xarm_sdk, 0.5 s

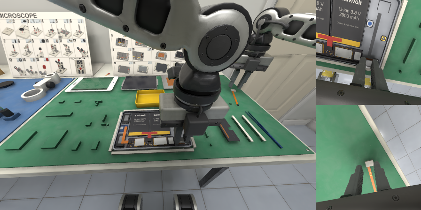R 513 -326 31, -1 -1 -100, -30 -95 1, 23. L 266 -59 26, 0 0 -100, 4 -100 0, 12. Base. Head 0 41. Camera 124 0 259, 75 0 -66, 0 -100 0
right.set_servo_cartesian([512.7, -326.5, 30.5, 179.5, 0.3, -17.7])
right.set_gripper_position(178)
left.set_servo_cartesian([266.5, -59.0, 26.0, -179.9, -0.1, 2.5])
left.set_gripper_position(92)
base.move(0.0, 0.0, 0.0)
head.move(0.0, 41.4)

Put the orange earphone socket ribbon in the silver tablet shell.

right.set_servo_cartesian([511.0, -329.6, 22.3, 180.1, -1.7, -17.2])
left.set_servo_cartesian([266.6, -57.3, 19.8, -180.1, -0.1, 2.5])
left.set_gripper_position(76)
base.move(0.1, 0.0, 0.0)
